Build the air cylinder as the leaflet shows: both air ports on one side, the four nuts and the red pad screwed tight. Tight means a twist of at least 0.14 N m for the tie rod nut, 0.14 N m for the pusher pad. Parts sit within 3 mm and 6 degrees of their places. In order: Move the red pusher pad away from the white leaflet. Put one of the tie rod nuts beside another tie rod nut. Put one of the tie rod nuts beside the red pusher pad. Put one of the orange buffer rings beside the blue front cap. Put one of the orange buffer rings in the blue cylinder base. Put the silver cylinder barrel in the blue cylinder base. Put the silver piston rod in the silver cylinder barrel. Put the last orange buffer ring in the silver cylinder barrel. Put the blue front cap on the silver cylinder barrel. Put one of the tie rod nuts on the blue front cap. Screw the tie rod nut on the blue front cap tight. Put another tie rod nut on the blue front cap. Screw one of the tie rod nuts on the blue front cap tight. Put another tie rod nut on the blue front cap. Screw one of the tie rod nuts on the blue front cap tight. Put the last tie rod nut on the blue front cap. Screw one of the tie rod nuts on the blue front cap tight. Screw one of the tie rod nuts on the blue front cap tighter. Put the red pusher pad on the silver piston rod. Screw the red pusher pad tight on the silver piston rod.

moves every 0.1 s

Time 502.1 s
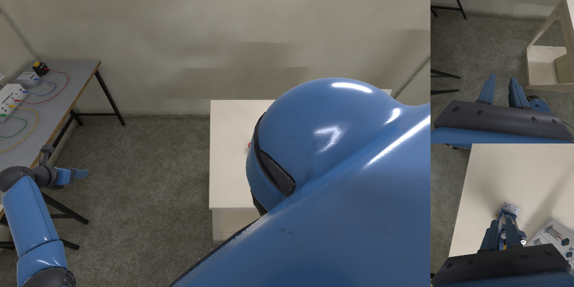C552 R624681371500600500434500575018e567638317 L372670347509582556599500484031e416627252 E452552

R511500493499442500500
R512500495500442500500
R512500498500442500500
R512499502500442499500
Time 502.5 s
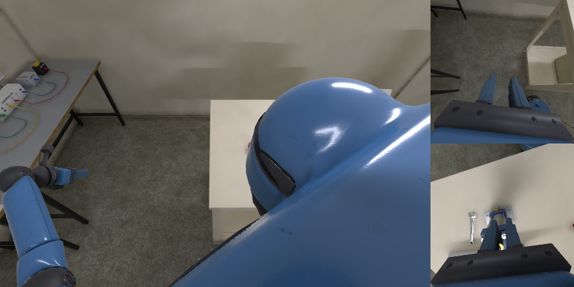C552 R629681369500600500400500496018e570636317 L372670347509582556599500484031e416627251 E452552

R510499506500444499500
R503500510500454500500
R497500513500467500500
R496500508500482500500
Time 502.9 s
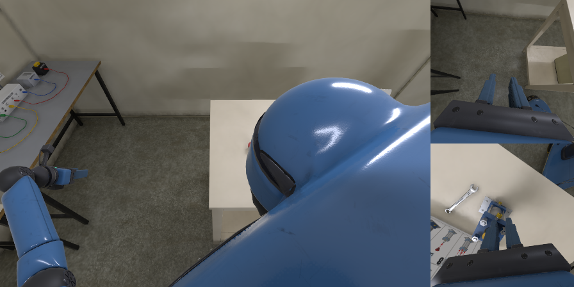C552 R631681373500600500426500432018e572634320 L372670347509582556599500484031e415627252 E452552

hold
R499499502
hold
R500500501500500500482
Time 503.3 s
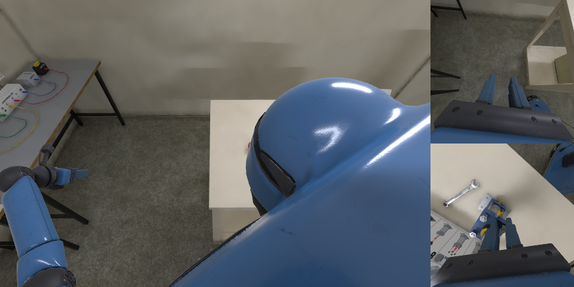C552 R630681374500600500430500429018e572634320 L372670347509582556599500484031e416628252 E452552

hold
hold
hold
hold
hold
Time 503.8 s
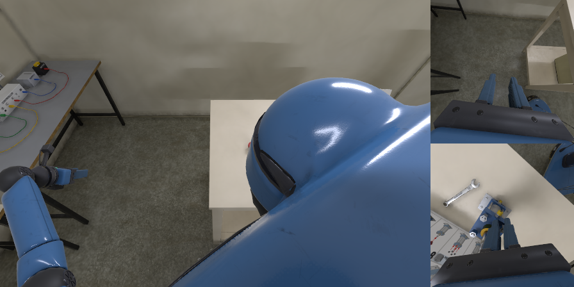C552 R630681374500600500430500428012e572633320 L372670347509582556599500484031e416628252 E452552

R500500501500505500500
R498500500500525500500
R497500499500547500500
R496500500500557500500
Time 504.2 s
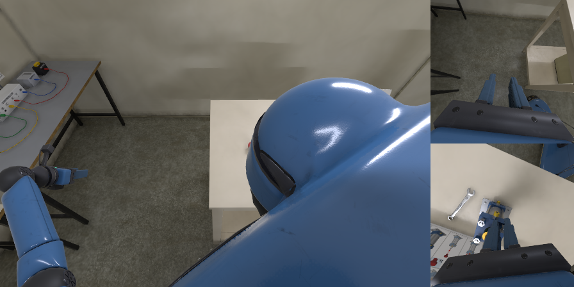C552 R629681373500600500409500459012e571634320 L372670347509582556599500484031e416628252 E452552

R496500500500559500500
R496500502500559500500
R496500503500558499500
R497500504500558499500
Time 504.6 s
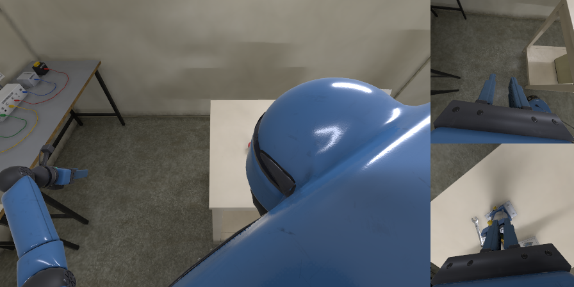C552 R627681373500600499411500546012e570635320 L372670347509582556599500484031e416628252 E452552

R497500504501559500500
R498500505501559500500
R499500505501559500500
R500500506500558500500
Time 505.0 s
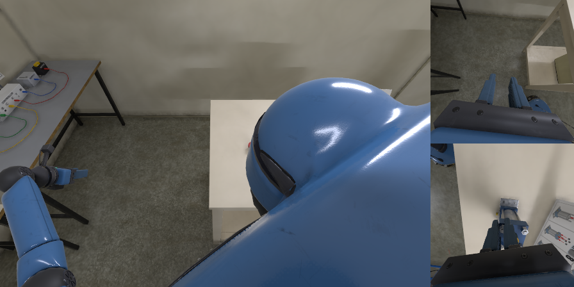C552 R626681375500600500481500598012e570635320 L372670347509582556599500484031e416628252 E452552

R501500505500558500500
R502500505501558499500
R503500504500554499500
R502500503500533500500
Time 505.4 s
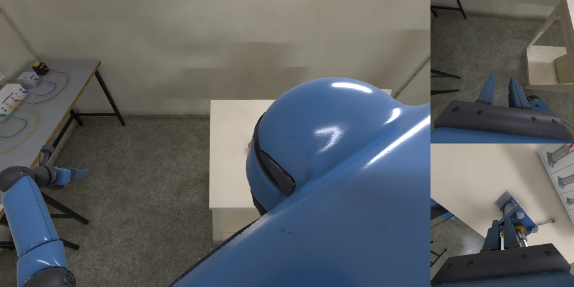C552 R627681377500600499563501578012e571634322 L372670347509582556599500484031e416627252 E452552

R501499501500511500500
hold
hold
R501499500501500500514
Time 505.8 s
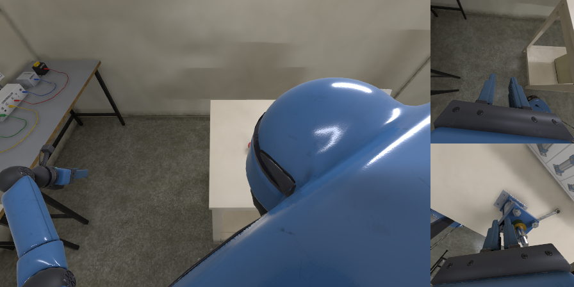C552 R627681377499600499570501571012e571634322 L372670347509582556599500484031e416627251 E452552

R501499500501500500506
hold
hold
hold
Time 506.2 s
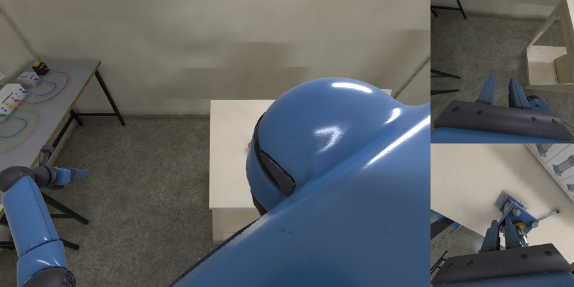C552 R627681377499600500571500571016e571634321 L372670347509582556599500484031e416627251 E452552

hold
R500500501500498499500
R494500503500487499500
R488500505500474500500
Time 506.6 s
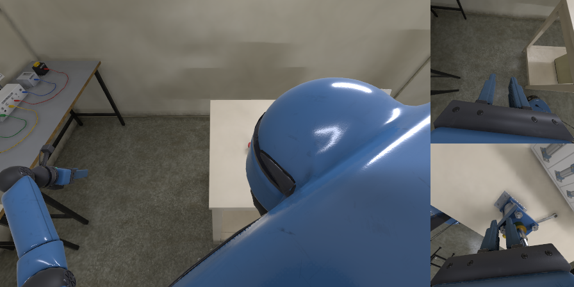C552 R625681378500600500560500580018e570634322 L372670347509582556599500484031e415627252 E452552

R488500500500459500500
R491501492500447500500
R495500488500443500500
R500499487500442500500
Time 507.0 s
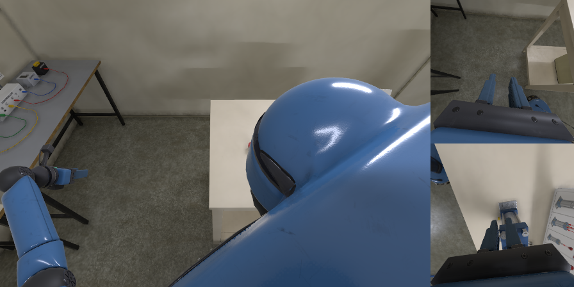C552 R622681375500600500496500600018e567637319 L372670347509582556599500484031e416627251 E452552

R505499487500442500500
R507501488499442500500
R509501491499442500500
R511500493500442500500
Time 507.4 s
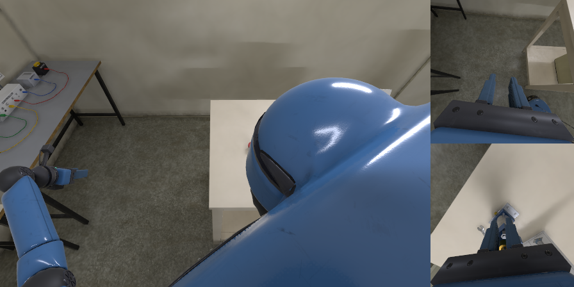C552 R625681370500600500413500549018e567638317 L372670347509582556599500484031e416627252 E452552

R512500496500442500500
R513500498499442500500
R512499502499442500500
R510499507500444500500
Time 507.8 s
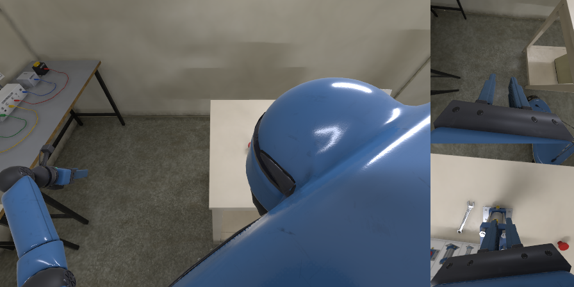C552 R631681370500600500407500463018e571635318 L372670347509582556599500484031e416627252 E452552

R502500512501454500500
R495499514500467500500
R495499509500482499500
hold
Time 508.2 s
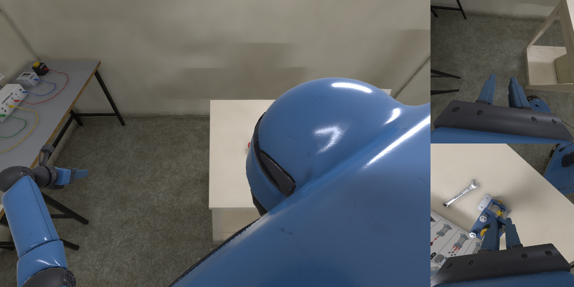C552 R630681374500600500430500429018e572634321 L372670347509582556599500484031e416628252 E452552

hold
hold
R500500502500501500482
hold
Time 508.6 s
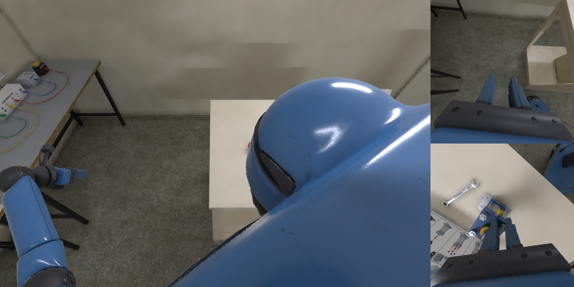C552 R630681374500600499430500429018e572633321 L372670347509582556599500484031e416627252 E452552

hold
R500500502501500500500
hold
hold
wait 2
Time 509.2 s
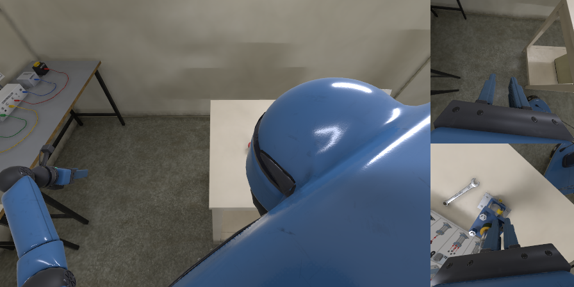C552 R630681374500600500430500428012e572633321 L372670347509582556599500484031e416628252 E452552

R499500501501526500500
R498500500501551500500
R498500500500558500500
R497500501500559500500
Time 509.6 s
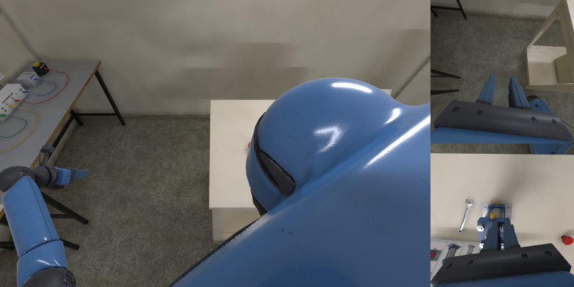C552 R629681374500600500400500491012e571634320 L372670347509582556599500484031e416628252 E452552

R497500501500559500500
R497500502500559500500
R498500503501559500500
R498500503501559500500
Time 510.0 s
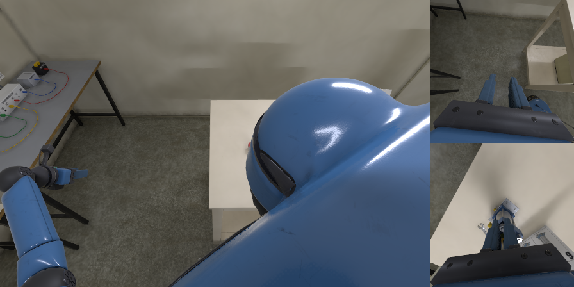C552 R627681374500600500431500572012e570635320 L372670347509582556599500484031e416627252 E452552

R499500504500560500500
R499500504500559500500
R500500504500558499500
R501500504500558499500
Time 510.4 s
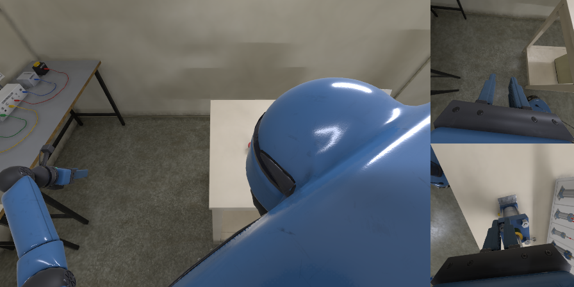C552 R627681376500600499514501599012e570634321 L372670347509582556599500484031e416628252 E452552

R502500504501559499500
R502500503501556499500
R502500503501542500500
R501500502500527500500
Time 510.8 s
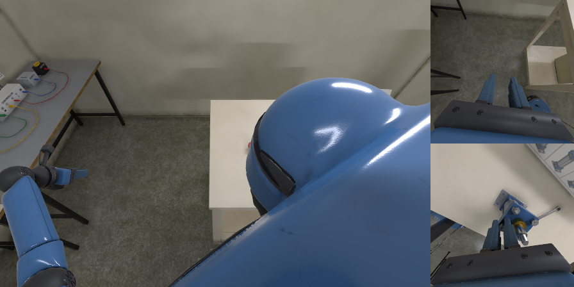C552 R627681377500600500573501569012e571634322 L372670347509582556599500484031e416627252 E452552

R501500501500521500500
R501500501501518500500
R501500501501511500500
hold
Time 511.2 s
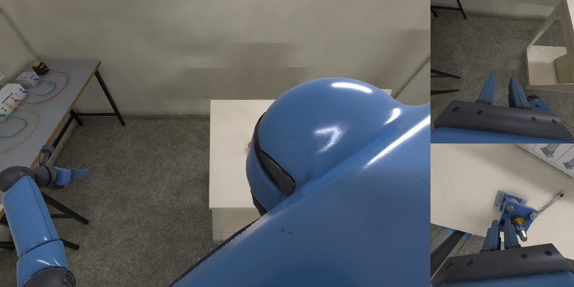C552 R628681377499600500588500548013e571633322 L372670347509582556599500484031e416628252 E452552

hold
R501500500500501500514
R501500500500501500504
hold
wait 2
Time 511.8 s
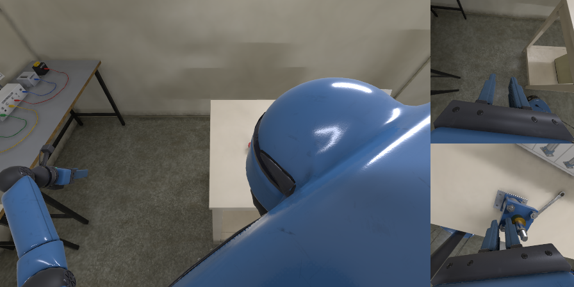C552 R628681377499600500588501548017e571633322 L372670347509582556599500484031e416627252 E452552

R501498500
R500495500
R500489499500500499500
R499484498
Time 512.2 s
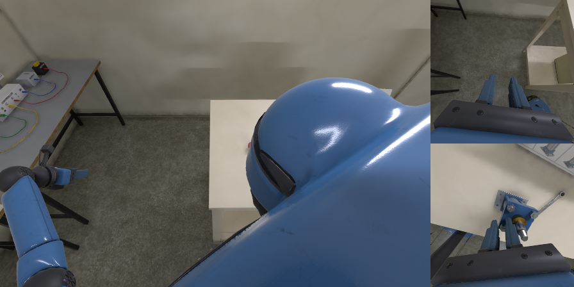C552 R627681376499600500588501548017e570634321 L371670347509582556599500484031e415628251 E452552

R496479495
R494476492
R492476491
R491487490
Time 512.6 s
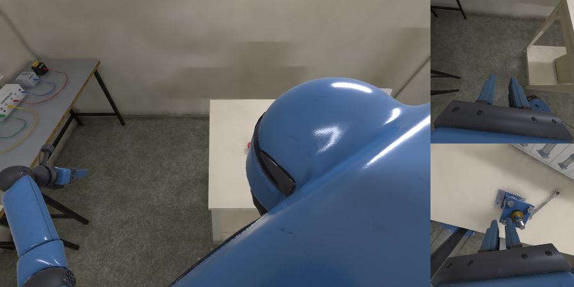C552 R625674374500600500588500548017e569635320 L371670347509582556599500484031e415627251 E452552

R495499494
R500503500
hold
hold
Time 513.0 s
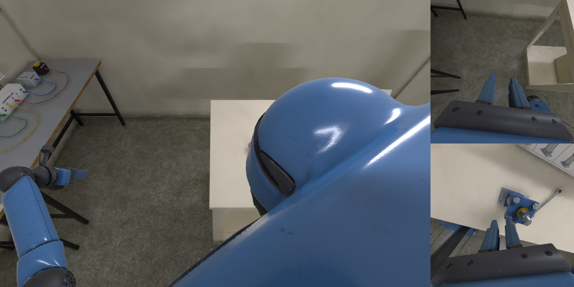C552 R625673374500600500588500547017e569635320 L372670347509582556599500484031e416628251 E452552

hold
hold
R497497497
R497497497
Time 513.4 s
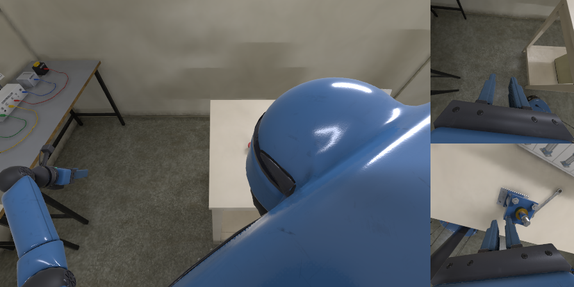C552 R625673374500600500588500547017e569635320 L372670347509582556599500484031e415627251 E452552

hold
hold
hold
hold
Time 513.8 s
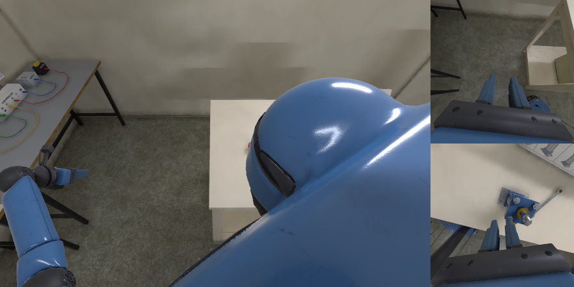C552 R624673373500600500588500547017e569636319 L372670347509582556599500484031e415627251 E452552

R503499492500515500500
R507499485500531500500
R510500485500538500500
R513501488500540500500
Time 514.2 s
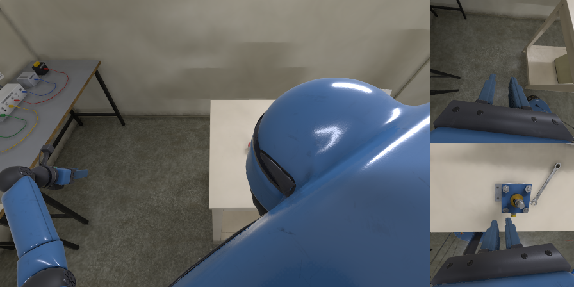C552 R627673370500600500598500518017e570636317 L372670347509582556599500484031e416627251 E452552

R517503496500541500500
R518505503500540500500
R516505505500532500500
R512503504500523500500
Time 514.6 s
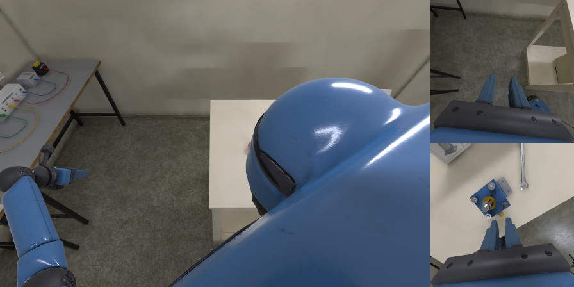C552 R634675369500600500589500455017e574633318 L372670347509582556599500484031e415627251 E452552

R506501503500514500500
R502500501500506499500
hold
hold
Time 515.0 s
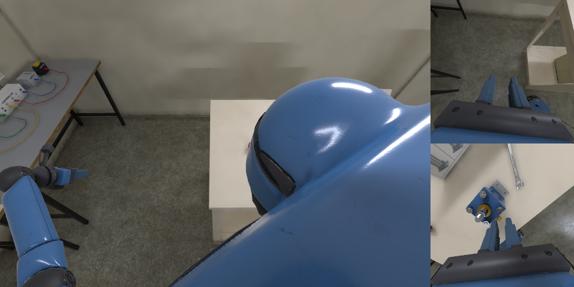C552 R636676370500600500582500443017e576632319 L372670347509582556599500484031e416627251 E452552

hold
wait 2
R501500500
R502501501
hold
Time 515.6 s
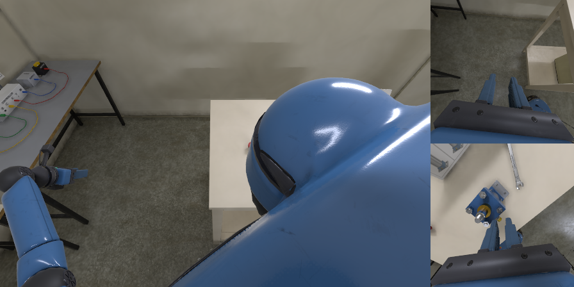C552 R636676370500600500582500443017e576631320 L372670347509582556599500484031e416627251 E452552

hold
hold
R501506501
R501512502
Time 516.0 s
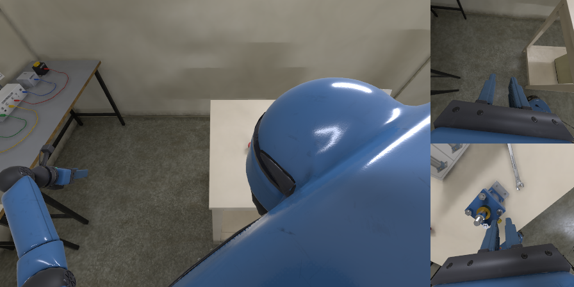C552 R637678370500600500582500443017e576631320 L372670347509582556599500484031e416627251 E452552

R503512504
R504509506
R505505508
R505502508
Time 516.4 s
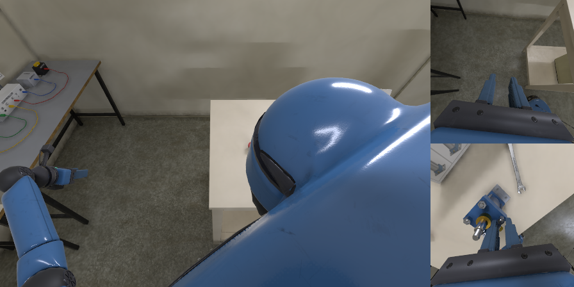C552 R639681373500600500582500443017e577629321 L372670347509582556599500484031e416627251 E452552

R504499505
R501499502
hold
hold
R500500500500500500483
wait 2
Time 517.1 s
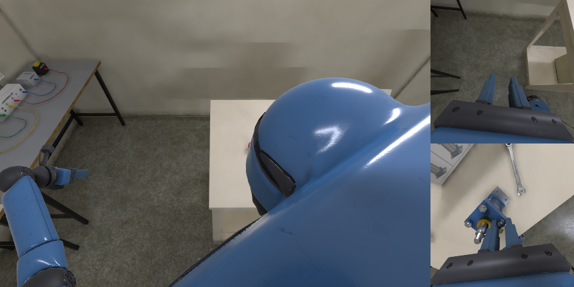C552 R639681374500600500582500443017e578628323 L372670347509582556599500484031e416627252 E452552

hold
hold
hold
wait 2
R501500499500478500500
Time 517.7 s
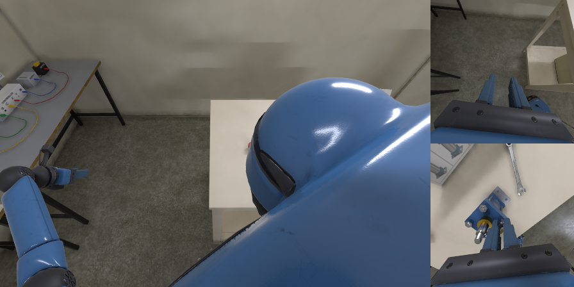C552 R639681374500600500582500443012e578628323 L372670347509582556599500484031e416627251 E452552

R503499499500455500500
R504499499500448501500
R504499500500448500500
R504499500500448500500
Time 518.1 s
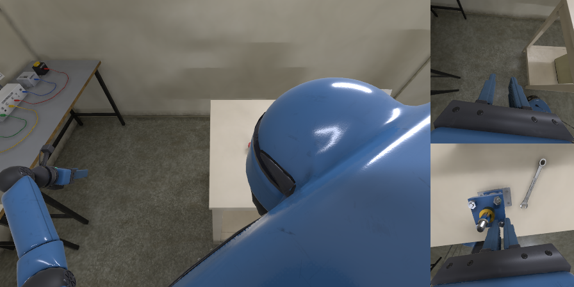C552 R640681374500600500599500514012e579627323 L372670347509582556599500484031e416627251 E452552

R505499501500447500500
R505499502500447500500
R505499503500448500500
R504499503501448500500
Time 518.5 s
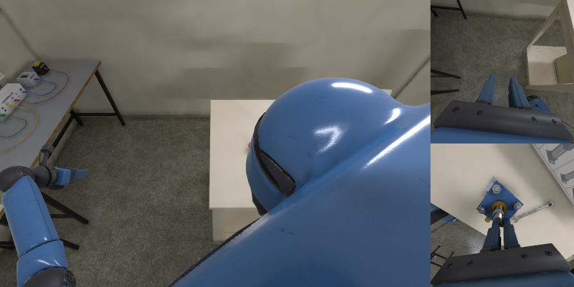C552 R642681374500600499566501576012e581625324 L372670347509582556599500484031e416627252 E452552

R504500504501448500500
R504500504500448500500
R503500505501448499500
R502500505501448499500
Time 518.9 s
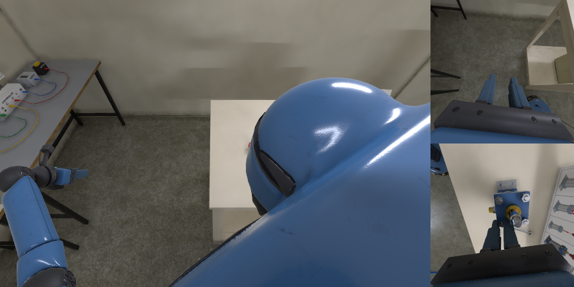C552 R642681376499600499481500598012e582624325 L372670347509582556599500484031e416627252 E452552

R502500505501447499500
R501500505501447500500
R501500505501451500500
R501500504501470499500
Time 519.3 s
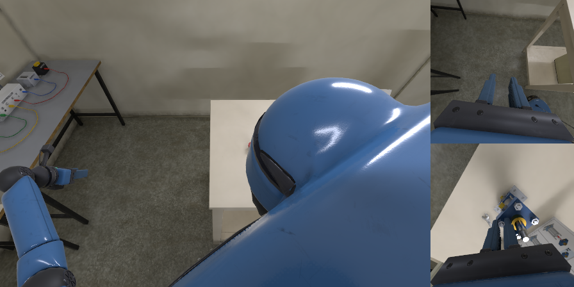C552 R641681377499600499417500555012e582623326 L372670347509582556599500484031e416628252 E452552

hold
hold
hold
R502500503501500499515
R502500503501500499506
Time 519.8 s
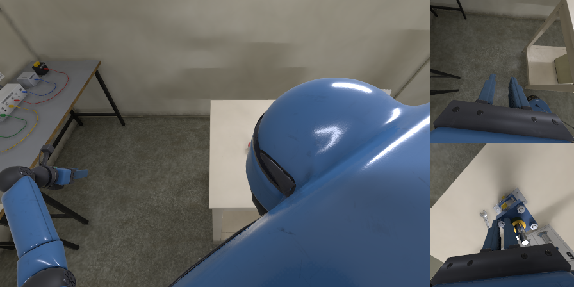C552 R641681377500600499412500548012e581624325 L372670347509582556599500484031e416628252 E452552

hold
R501500503
R503500505500507500500
R507500508500519500500
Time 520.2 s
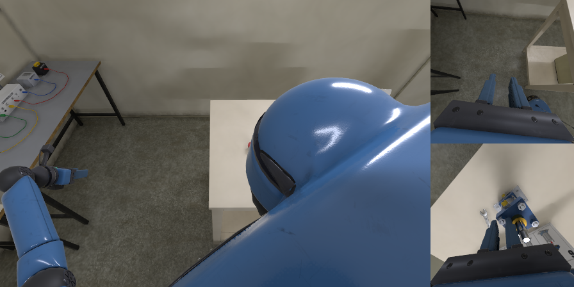C552 R641681378500600500413500549018e581623326 L371670347509582556599500484031e415628251 E452552

R511499505500534500500
R512499498500548500500
R509499492500556500500
R506499488500558500500
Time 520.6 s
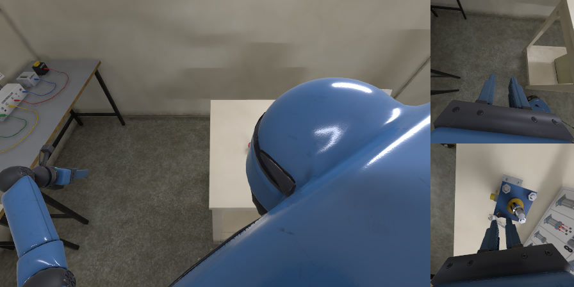C552 R646681378500600499465500594018e585618327 L372670347509582556599500484031e416627251 E452552

R502500486500558500500
R498500486500557499500
R494500488500557499500
R492500489500558500500
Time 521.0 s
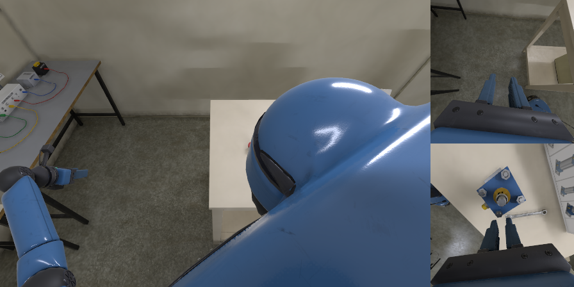C552 R646681373500600500541500591018e583624323 L372670347509582556599500484031e415627252 E452552

R491500491500558500500
R489500493500558500500
R488500497500558500500
R488500501500558500500
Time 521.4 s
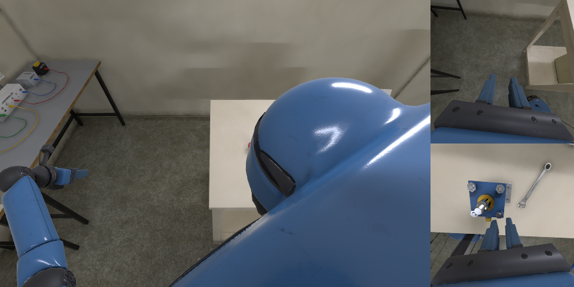C552 R641681369500600500599500514018e579629320 L372670347509582556599500484031e416627251 E452552

R491500507500551500500
R497500513500540500500
R501500512500525500500
R502499506500511500500
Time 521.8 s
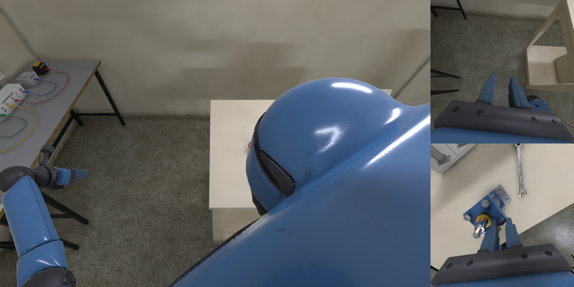C552 R639681373500600500589500454018e578628322 L372670347509582556599500484031e416627251 E452552

hold
hold
hold
hold
R500500500501500500482
